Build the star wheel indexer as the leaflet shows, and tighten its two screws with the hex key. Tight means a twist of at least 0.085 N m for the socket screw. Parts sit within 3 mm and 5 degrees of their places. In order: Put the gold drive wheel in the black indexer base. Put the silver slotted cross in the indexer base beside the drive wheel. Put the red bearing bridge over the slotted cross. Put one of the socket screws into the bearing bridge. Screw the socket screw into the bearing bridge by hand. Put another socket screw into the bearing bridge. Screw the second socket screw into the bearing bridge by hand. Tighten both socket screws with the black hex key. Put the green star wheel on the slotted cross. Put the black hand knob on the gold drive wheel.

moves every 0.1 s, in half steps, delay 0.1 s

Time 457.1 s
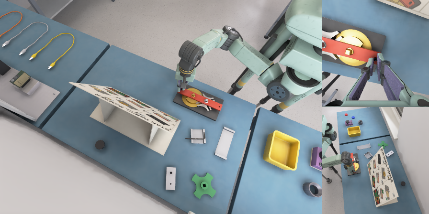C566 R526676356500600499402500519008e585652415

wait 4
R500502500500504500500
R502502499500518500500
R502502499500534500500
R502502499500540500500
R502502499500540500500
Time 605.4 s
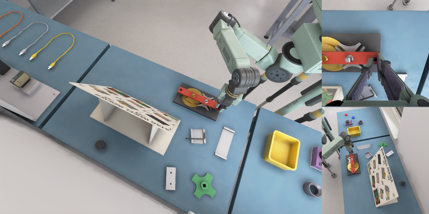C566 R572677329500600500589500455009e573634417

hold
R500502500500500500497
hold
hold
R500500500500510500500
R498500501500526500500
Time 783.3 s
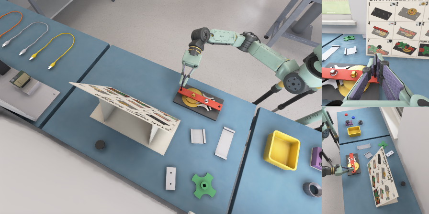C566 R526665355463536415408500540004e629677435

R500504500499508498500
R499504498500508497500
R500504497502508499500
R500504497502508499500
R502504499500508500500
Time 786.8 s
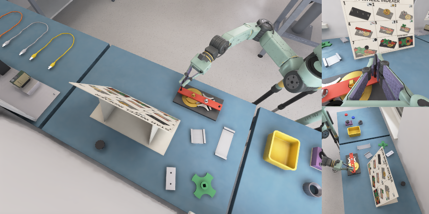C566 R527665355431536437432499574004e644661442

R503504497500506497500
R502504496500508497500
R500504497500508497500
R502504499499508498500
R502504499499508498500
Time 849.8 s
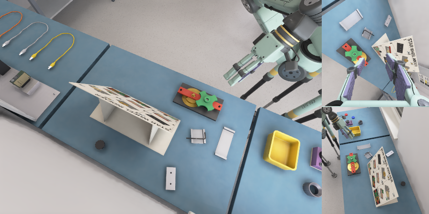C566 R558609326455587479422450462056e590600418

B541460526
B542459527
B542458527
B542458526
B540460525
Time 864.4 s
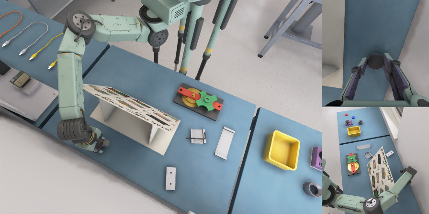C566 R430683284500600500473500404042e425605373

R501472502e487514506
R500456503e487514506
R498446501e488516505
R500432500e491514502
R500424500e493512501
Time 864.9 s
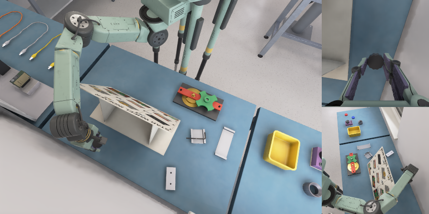C566 R430671284500600499473500404042e422608375

R498416501495502504500e492506506
R498420501490504506500e492504512
R498420501488504507500e494496515
R497422500488504507500
R497420503484504508500e495486519
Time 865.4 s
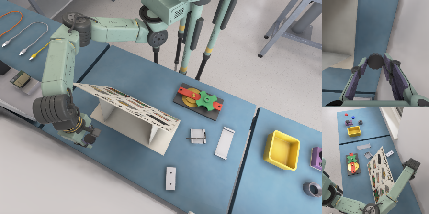C566 R429649284495599491471490405042e420607378

R499424506481504508500e492492525
R502422512479504509500e489496527
R506420516478506511500
R509424524476506509500e489486540
R512428529478504508500e485498536
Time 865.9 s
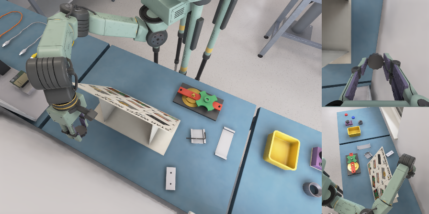C566 R430627288485595471468468411042e418604387

R511430538479504509500e486496540
R514430548479506509500
R518440556481506508500
R522454557482504507500
R530472558490504503500
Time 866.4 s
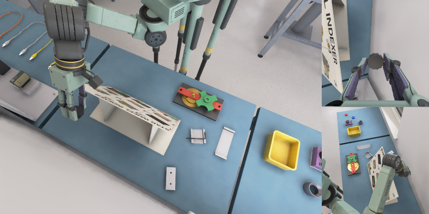C566 R435610302476586454468448420042e415601401

R539490559
R546498561505500496500
R551498564509500495500
R554498562509500495500e503492513
R556500558509500495500
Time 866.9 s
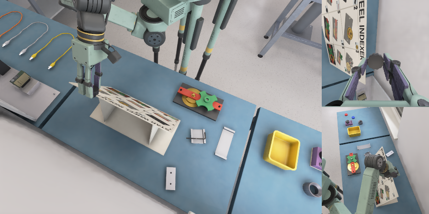C566 R447608318477587456466450420042e415599410

R556506552510498494500
R558510548513496494500
R562516540516496494500
R568524535516496494500
R571530526515494493500
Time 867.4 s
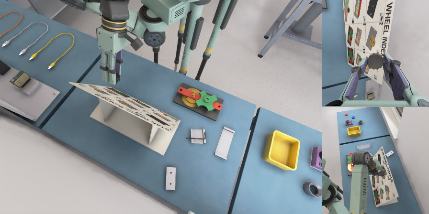C566 R463612330481592465466461414042e417595409

R568534519513494494500
R572540515513496494500
R578544513513496494500e511500444
R578544513513496494500e508512428
R577546511515494493500
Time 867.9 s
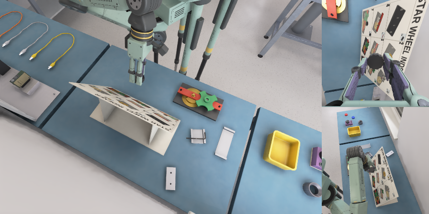C566 R483623335487596476469473409042e420594397

R573544512513496494500e515512430
R568538513510496494500e515518430
R541524505506496495500
hold
R501500502502500499500
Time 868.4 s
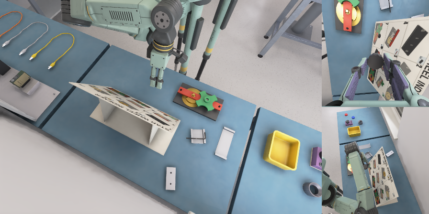C566 R496631337491598483471481406042e424596385

hold
hold
R511502501
R528506503502498499500e511506470
R545514507503498497500e518516446
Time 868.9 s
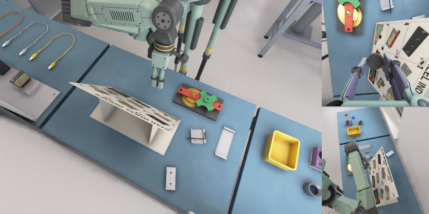C566 R501632338492598484471483406042e425596382

R555522509506498498500
R561526511506496498500e531514438
R568528513507496496500e535520432
R567534512507496496500e538520437
R564538512507496496500e540528435
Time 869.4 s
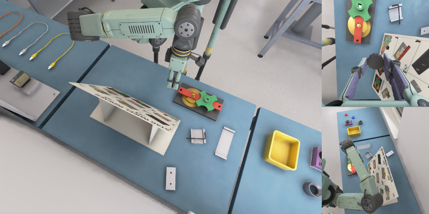C566 R516639340494599490473489404042e434599366

R563542513506494495500
R557546512506496495500
R553546510507496496500e532512463
R549546509507496496500
R546550508506496495500e531542450
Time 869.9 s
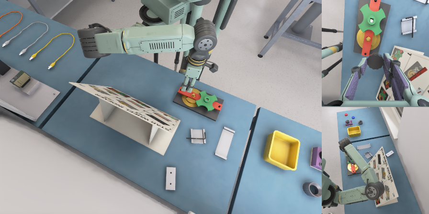C566 R533652344497600497477497403042e444604353

R541550512505496496500e530552449
R536552512503496497500
R530552508503498497500
R521542503
R514530501502498499500
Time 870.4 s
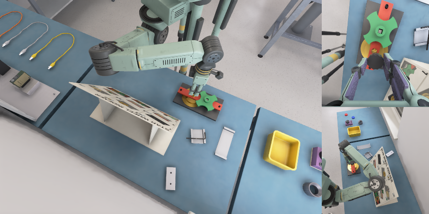C566 R540664346499600500479500402042e451613344

R508516501
hold
hold
hold
R500504500
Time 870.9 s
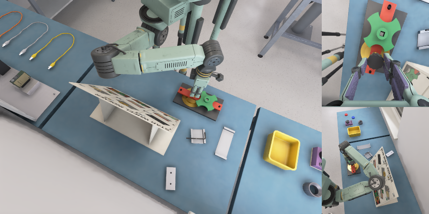C566 R541667346499600500480500402042e452614344

R501510502
R504514502
R504514502
R504512502
R503510500
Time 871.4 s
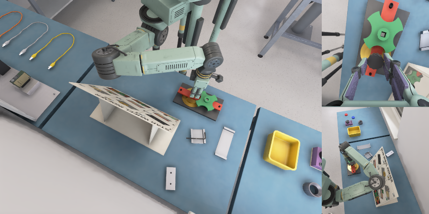C566 R542670346499600500480500402042e452615343

R503506500
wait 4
R500502500
R500498500
R498498501
R497498500
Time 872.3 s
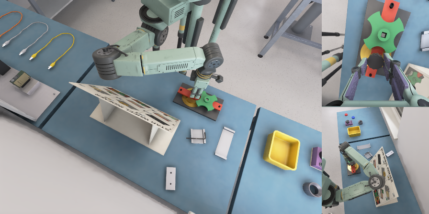C566 R542670346499600500480500402042e452614343

hold
hold
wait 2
R500502500
hold
R500502500
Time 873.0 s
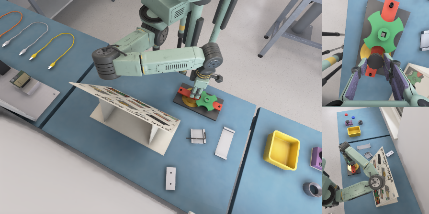C566 R542670346499600500480500402042e452615343

R500500500
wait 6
R498500501
R497502500500502500500
R497502500500508500500
R499504498500512500500
R500502500500514500500
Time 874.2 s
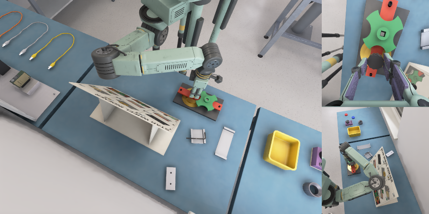C566 R542670346500600500476500403042e452614343

R500502500500514500500
R500502500500514500500
R500502500500514500500
R500502500500514500500
R500502500500514500500
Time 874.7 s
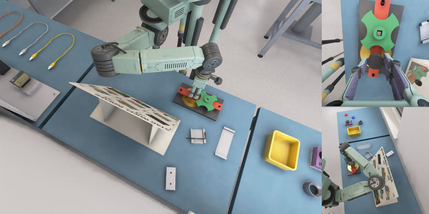C566 R542670346500600500462500407042e452612344

R499502498500514500500
R497502500500514500500
R498502501500514500500
R500502500500514500500
R500502500501514502500
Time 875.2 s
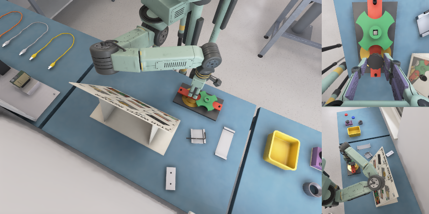C566 R541670347500600500451500413042e451610345

R500502500500514500500
R500502500500514500500
R500502500500514500500
R500502500500514500500
R500502500500514500500
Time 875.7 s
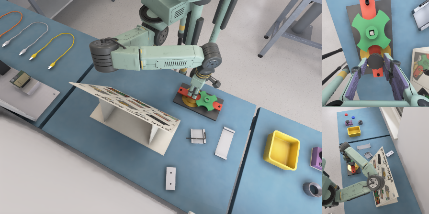C566 R542670347500600500440500420042e451608346

R500502500500514500500
R500502500500514500500
R500502500500514500500
R499502498501512502500
R499502498501508502500
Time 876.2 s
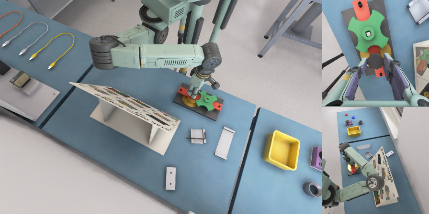C566 R542670347500600500431500428042e451606347

hold
hold
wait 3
R500502500500506500500
R500502500500512500500
R500502500500514500500
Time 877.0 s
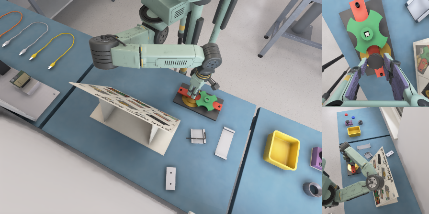C566 R542670346500600500428500431042e451605348

R500500500500514500500
R500500500500514500500
R500502500500514500500
R500502500500514500500
R500502500500514500500
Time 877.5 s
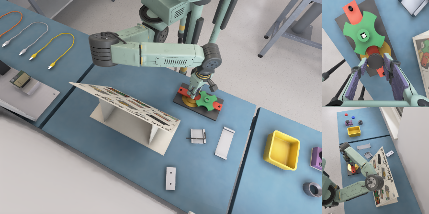C566 R542671346500600500419500441042e452604349

R500502500500514500500
R501502502500514500500
R500502500500514500500
R500502500500514500500
R500502500500514500500
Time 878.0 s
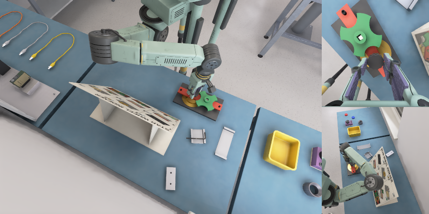C566 R542671346500600500412500452042e452602350

R500502500500514500500
R500502500500514500500
R500500500500514500500
R500500500500514500500
R500502500500514500500
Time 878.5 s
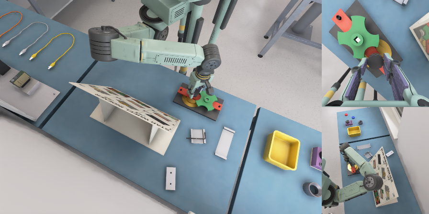C566 R542671346500600500407500464042e452600351

R500502500500514500500
R500502500500512500500
R500502500500508500500
hold
hold
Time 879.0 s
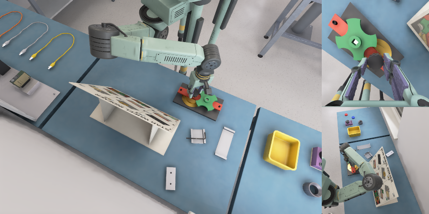C566 R542672347500600500404500473042e452598352

hold
hold
R500502500
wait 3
R500504500500494500500
R500506500500488500500
R500504500500486500500
R500502500500486500500
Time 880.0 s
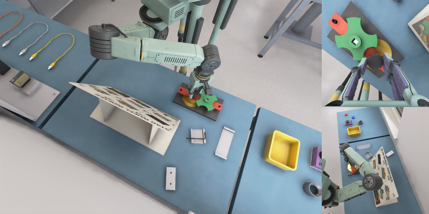C566 R542672346500600500405500468042e452600351

R500504500500486500500
R500508500500486500500
R500508500500486500500
R500510500500486500500
R500508500500486500500
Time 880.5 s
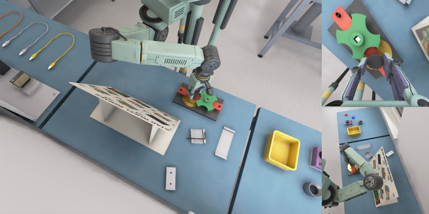C566 R542673347500600500410500456042e452601350

R500508500500486500500
R500506500500484500500
R500506500500486500500
R498506501501486502500
R498508501501486502500
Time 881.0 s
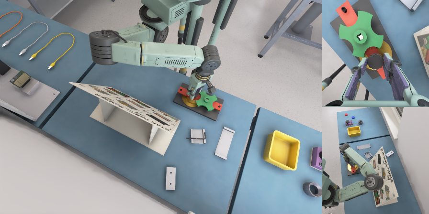C566 R542673346500600500417500443042e452603349

hold
hold
R498506501
hold
hold
R498508501
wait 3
R498504501500500500540e498512494
R497502500500500500540
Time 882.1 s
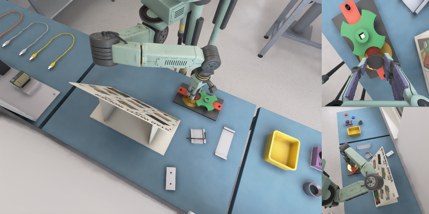C566 R542673347500600500420499441042e452604348

R499498498500500500540e498514494
R500498500500500500540
R500500500502500499540
R500498500500500500540
R500486500500500500540e501512492
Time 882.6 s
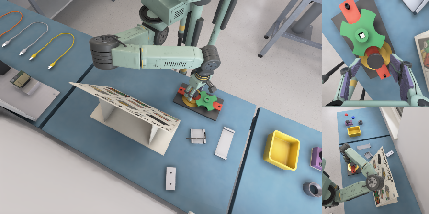C566 R541673347500600500420500441084e451606347

R500474500500500500532e500526484
R500462500e503526485
R501450502501498502500
R497440503501490502500
R493438504500482500500e498492507
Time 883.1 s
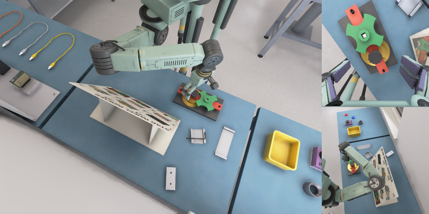C566 R541663347500600500420500439120e452609346

R483438504500476500500
R475438508500474500500
R466438513500472500500
R459442516501474502500
R456450516501476502500e471492524
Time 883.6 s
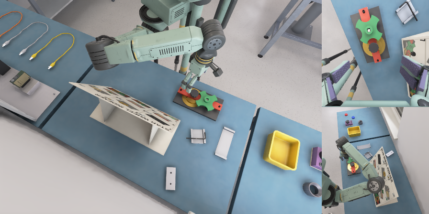C566 R535646349500600500436500423120e447608349

R456458516501478502500
R463468515501484502500
R475478511500488500500
R485490504
R496498501
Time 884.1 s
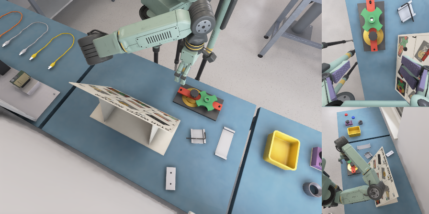C566 R526637352501600500450500414120e441608353

R500502500501500502500
hold
R500500500
hold
hold
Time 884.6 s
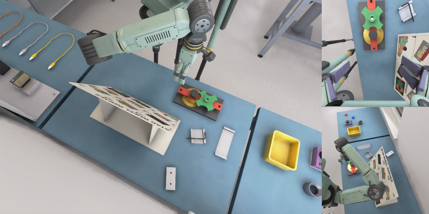C566 R525637353500600500450500414120e441608353

hold
hold
hold
hold
hold
